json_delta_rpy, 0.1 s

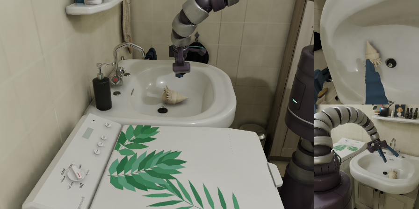R 640 -76 905, 2 -51 -86, -3 86 -51, 114. Camera 606 1110 1395, 10 -87 -48, -99 -11 -1

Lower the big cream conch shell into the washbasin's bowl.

{"done": true}
